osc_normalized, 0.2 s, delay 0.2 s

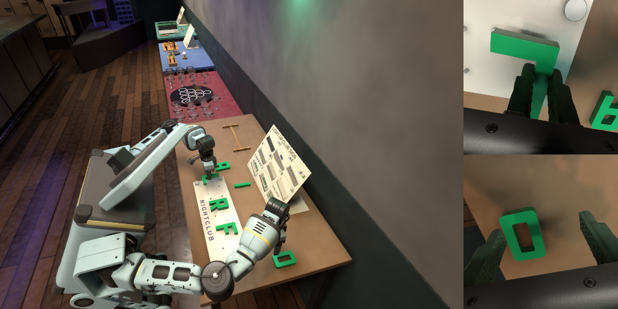R 630 -228 94, -1 0 -100, 1 100 0, 80. L 460 217 109, 0 -1 -100, 2 100 -1, 16. Base. Camera 336 -753 1018, 20 76 -62, 96 -27 -2

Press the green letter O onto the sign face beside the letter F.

[0.023, -0.042, -0.074, 0.000, 0.000, 0.000, -0.46, 0.000, -0.022, -0.056, 0.001, 0.000, 0.009, 1.00, 0.000, 0.000, 0.000]
